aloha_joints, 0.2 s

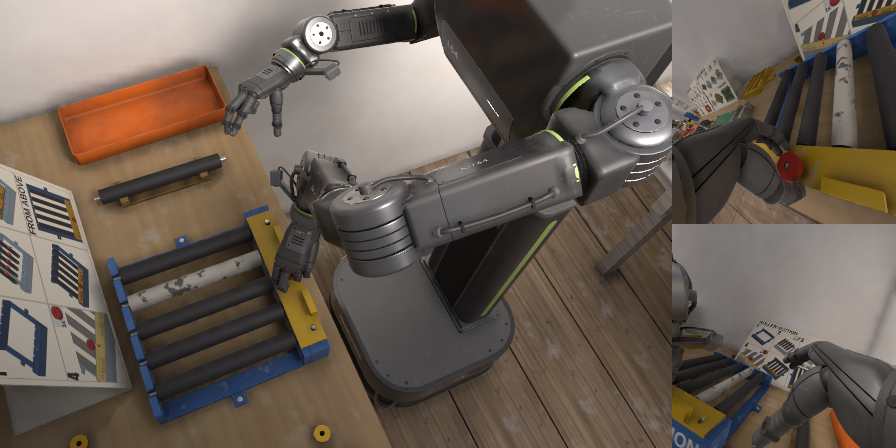R joints -30 12 12 126 65 -37 -25, 394 -198 987, 43 51 -74, 86 2 51, 81, tips 13 -11 103, 20 89 104, 5 89 105, -8 34 56, -18 33 50. L joints 81 -2 -135 94 56 -81 157, 421 29 878, 0 1 -100, -73 -69 0, 44, tips 13 -11 105, 20 -67 105, 5 -68 105, -8 -34 54, -18 -33 48. Torso joints 866. Base. Camera 601 460 1905, -25 -41 -88, -91 41 7
[1.420, -0.034, -2.354, 1.640, 0.981, -1.406, 2.748, 0.55, 0.013, -0.011, 0.105, 0.020, -0.067, 0.105, 0.005, -0.068, 0.105, -0.008, -0.034, 0.054, -0.018, -0.033, 0.048, -0.525, 0.204, 0.207, 2.202, 1.141, -0.648, -0.438, 1.00, 0.013, -0.011, 0.103, 0.020, 0.089, 0.104, 0.005, 0.089, 0.105, -0.008, 0.034, 0.056, -0.018, 0.033, 0.050, 0.866, 0.000, 0.000, 0.000]

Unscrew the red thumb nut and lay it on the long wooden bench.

[1.457, 0.063, -2.427, 1.800, 0.630, -1.258, 2.503, 0.55, 0.013, -0.011, 0.105, 0.020, -0.067, 0.105, 0.005, -0.068, 0.106, -0.008, -0.034, 0.055, -0.018, -0.033, 0.048, -0.525, 0.203, 0.205, 2.201, 1.139, -0.647, -0.439, 1.00, 0.013, -0.010, 0.103, 0.020, 0.089, 0.104, 0.005, 0.090, 0.105, -0.008, 0.034, 0.055, -0.018, 0.033, 0.050, 0.866, 0.000, 0.000, 0.000]
